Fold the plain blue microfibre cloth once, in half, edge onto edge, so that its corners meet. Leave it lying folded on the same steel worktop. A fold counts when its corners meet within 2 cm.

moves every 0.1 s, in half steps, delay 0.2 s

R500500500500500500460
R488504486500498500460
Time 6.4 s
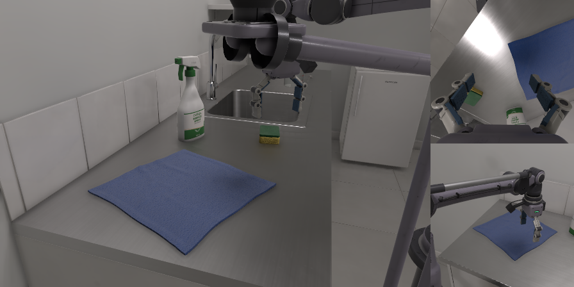C523 R538557438500600500411500454106

R469508464500492500460
R451512443500488500460
R441516430500488500474
R436518423500490500500
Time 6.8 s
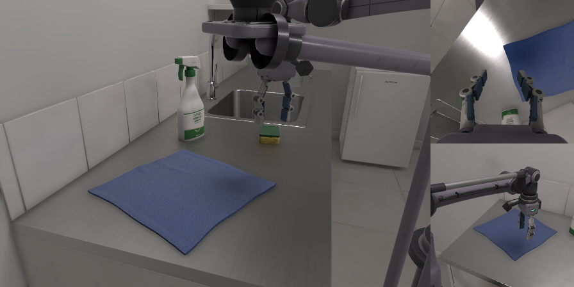C523 R532559430500600500414500450052

R434518423500490500500
R434518423500488502500
R434518423498488502500
R436518423498490500500
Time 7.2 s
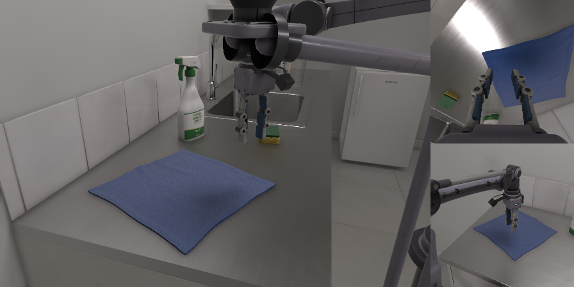C523 R517563413500600500418500442040

R436520423500490500500
R435524425500488502500
R435528425498488502500
R435532425498488500500
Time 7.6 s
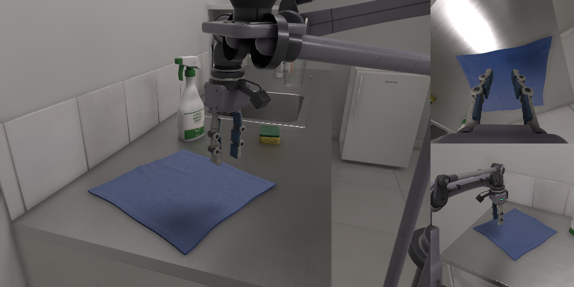C523 R503568397500600500423500436040

R439534429500488500500
R444536434500488502500
R453534443500490502500
R462528455500490500500
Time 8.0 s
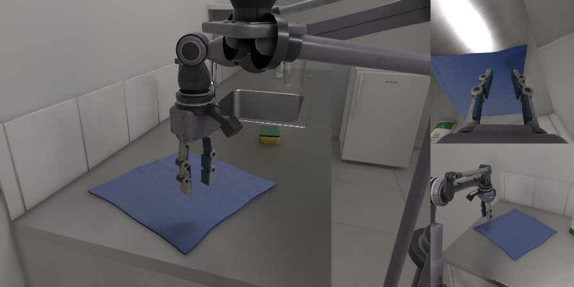C523 R490575381500600500430500429040

R472520468500488500500
R484512482
R493504493498496502500
hold
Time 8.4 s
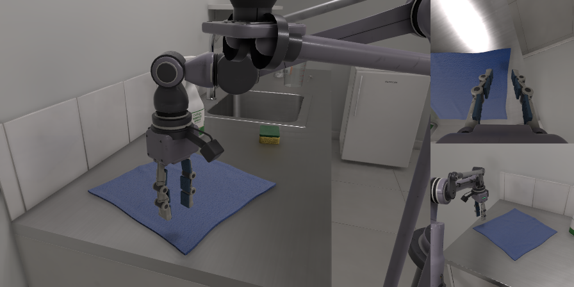C523 R483580373500600501435501424040

R500500500500500500500
hold
hold
R502502500
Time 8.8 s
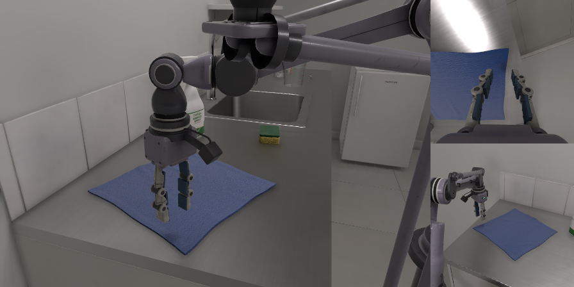C523 R483580373500600500435500424040

R505516491500504500500
R511532481500508500500
R508540483500508500500
R506540489500508500500
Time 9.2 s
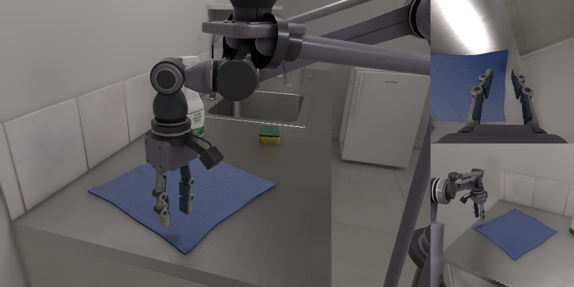C523 R484584371500600500433500426040

R503536494498508500500
R500526498498506500500
R500514500500504500500
hold
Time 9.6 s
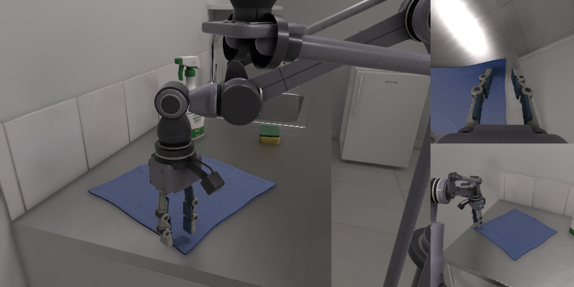C523 R485591369500600500429500429040

hold
hold
R500502500
R500506500
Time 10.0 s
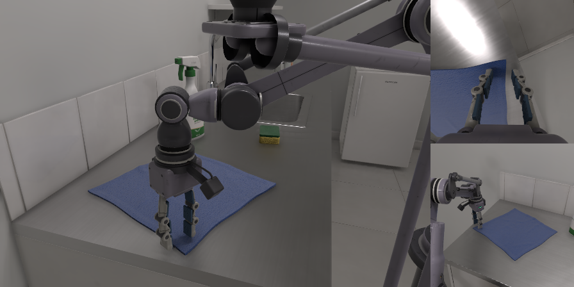C523 R485592369500600500429500430040

R500510500
R500512500
R500512500
R500512500
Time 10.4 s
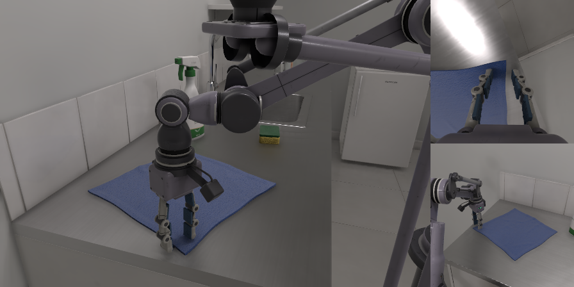C523 R485594369500600500429500430040

R500500500
hold
hold
hold
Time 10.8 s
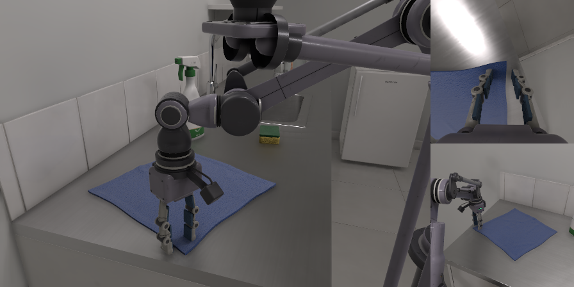C523 R485594369500600500429500430040

hold
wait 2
R500504500
R500504500500500500487
R503504504
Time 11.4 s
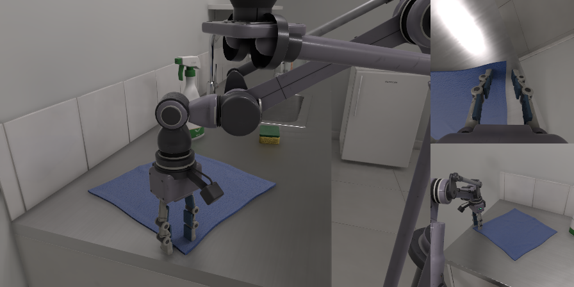C523 R485595369500600500429500430040

R507504507500500500479
R509504509
R507504509498500502492
R509504509500500502493
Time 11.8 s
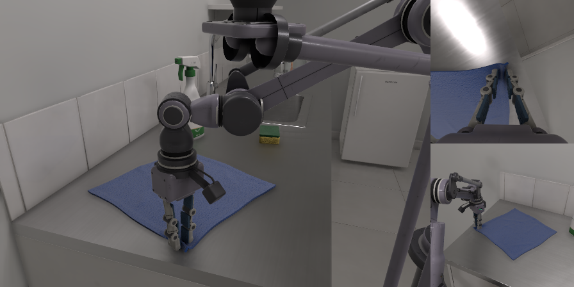C523 R486595371500600500429500430013

R509504509500500500500
R507504507
hold
hold
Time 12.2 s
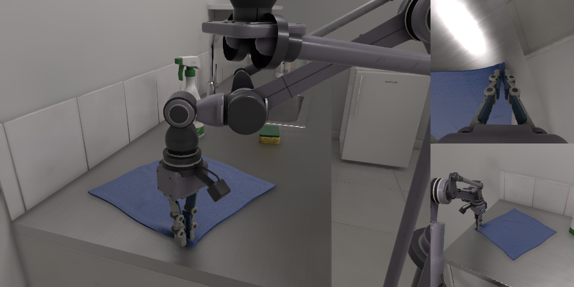C523 R488595372500600500429500430006

R500504502500500500490
hold
R500504500
R502500502
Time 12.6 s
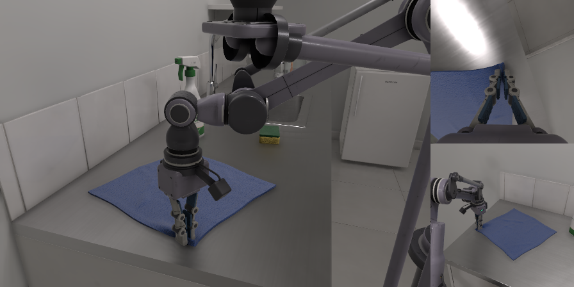C523 R488594372500600500429500430005

R505478507
R510454513500498500500
R519438521
R528430530500498500500
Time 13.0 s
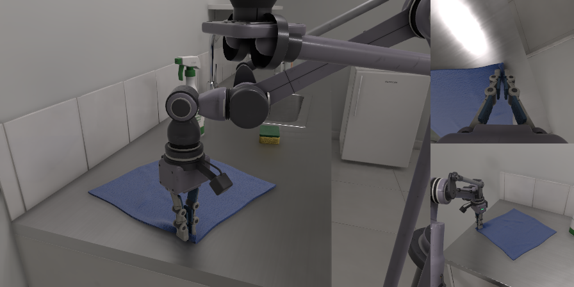C523 R489589374500600500429500429004

R533432537500496500500
R537438541
R540444546502498498500
R544448548502496498500
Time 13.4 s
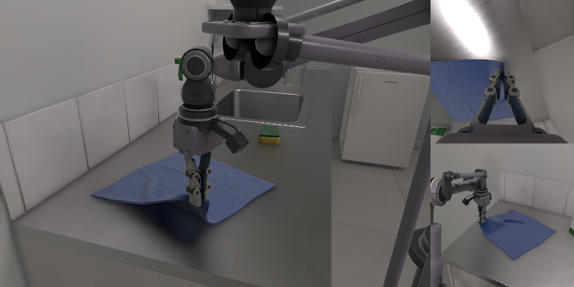C523 R496575381500600499431499428004

R545456552
R549466555500498500500
R553478557500496500500
R553490559
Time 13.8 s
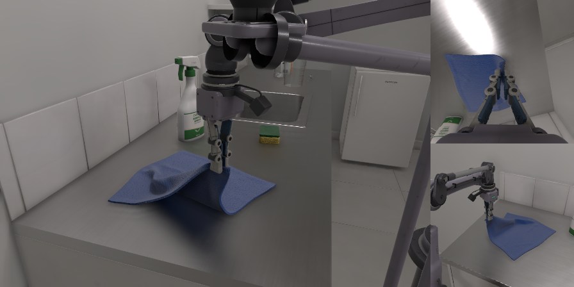C523 R506565393500600500432500426004

R549504555502498498500
R544514548502496498500
R535518539
R524516529500498500500
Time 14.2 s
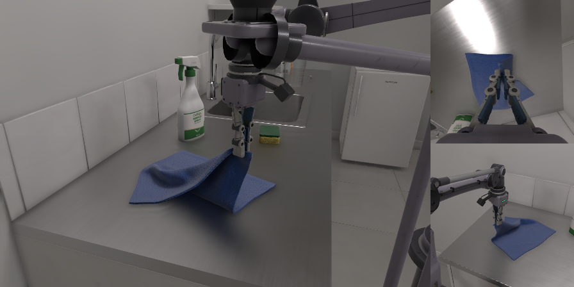C523 R517565405500600500434500425004

R512510516500498500500
hold
hold
hold
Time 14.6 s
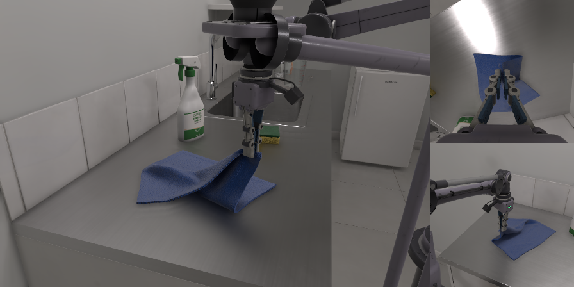C523 R520567409500600500435500424004

hold
R510516515
R522532529
R526542536
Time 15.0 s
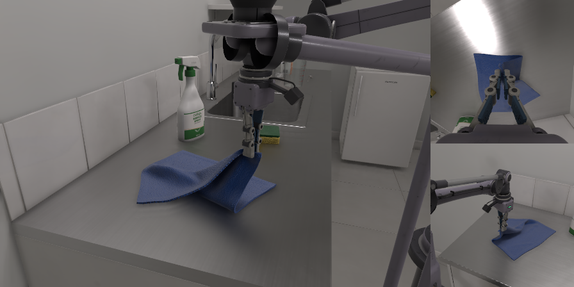C523 R521569410500600500435500424004

R524548535
R520552531
R517556524
R514554518
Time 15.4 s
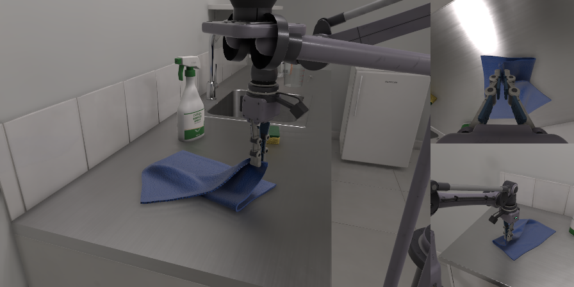C523 R526579417500600500435500424004

R510548513
R505538509
R503528504500500500535
R502516502
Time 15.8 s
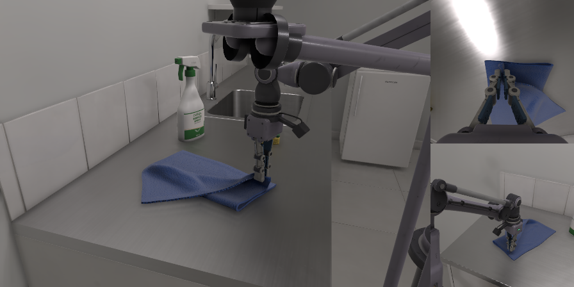C523 R528590420500600500435500424004

R502504502
hold
hold
hold
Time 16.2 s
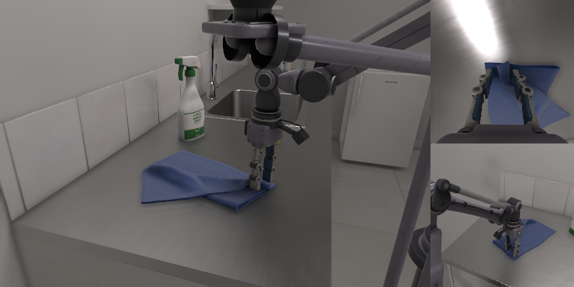C523 R529592421500600500435500424039

R510482513
R515462522500498498500
R490448511500486498500
R458444494500474500500
R430460481500470500500
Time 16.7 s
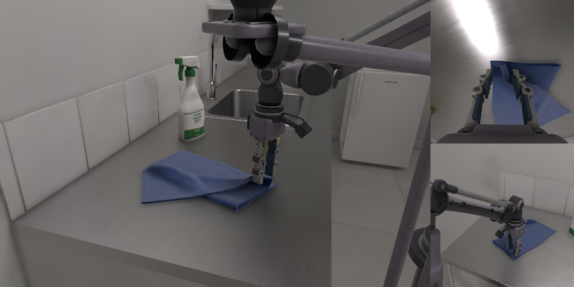C523 R531586424500600500437500423039

R411480474500470500500
R405490473500470500500
R404494475500470502500
R404498477500470502500
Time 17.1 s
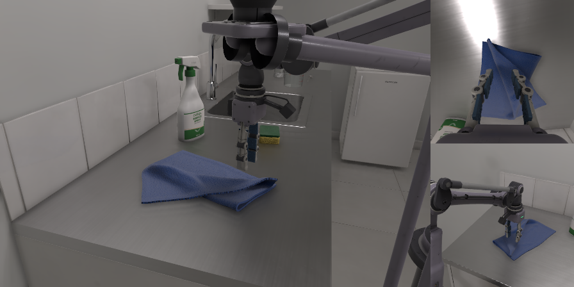C523 R514579419501600500455500410039

R402500479500470500500
R402500481500470500500
R404500481500470502500
R406502481500470502500
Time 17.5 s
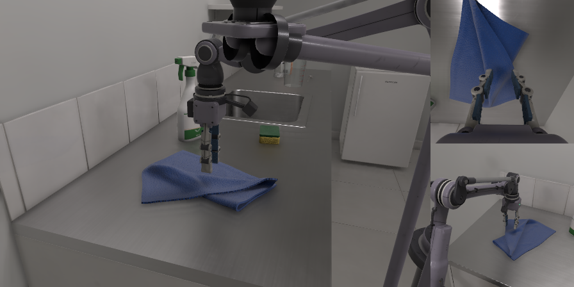C523 R493578415501600500477500403039

R407502484502470502500
R417502485502470502500
R433502489500470500500
R447500491500470500500
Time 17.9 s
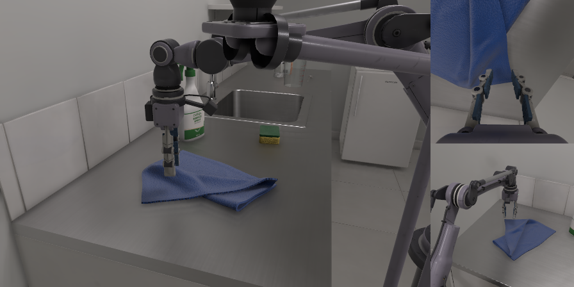C523 R472578411500600501500501400039

R463500493500472502500
R478502495500482502500
R494500499
hold
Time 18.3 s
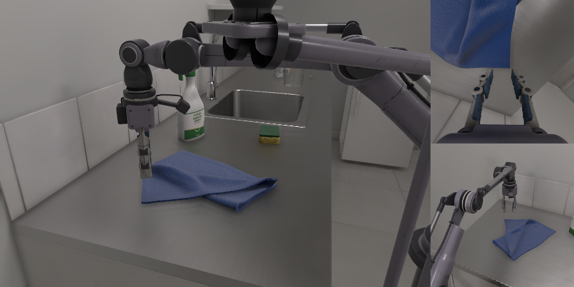C523 R462578409500600500522500402039

hold
hold
R511522493500500500500
R524546489
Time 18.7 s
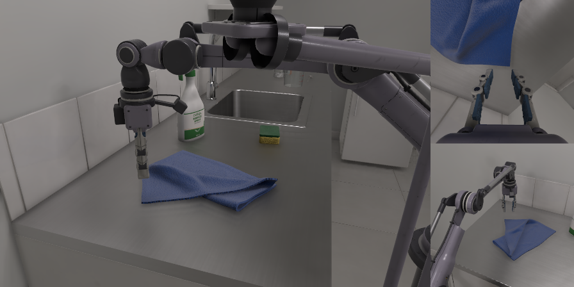C523 R462578409500600500523500403039

R526556487
R519554490
R511546493498498500500
R504534499
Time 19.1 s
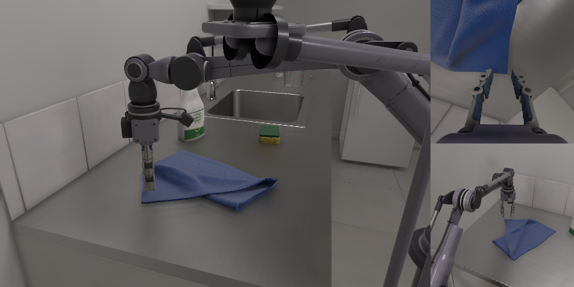C523 R466588407500600501523501403039

R500518500
hold
hold
R500500500
